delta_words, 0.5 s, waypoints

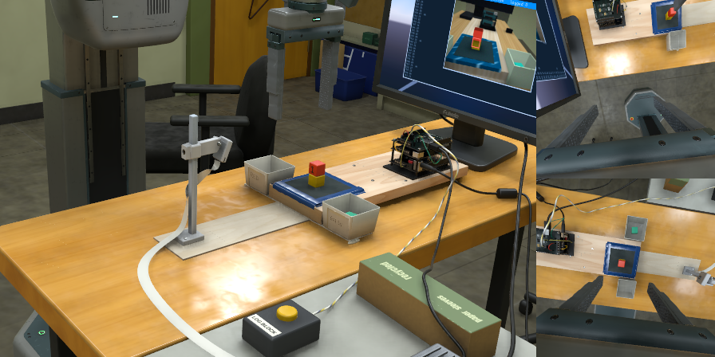R 74 373 1234, 0 100 -1, -78 0 -63, 102. L 109 276 1560, 0 100 0, -78 0 -63, 128. Camera 544, 2 38 92, 100 -5 0

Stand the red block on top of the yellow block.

R left 93 up 41 away 24 tipaway 1 open 26 L right 0 tipaway 0
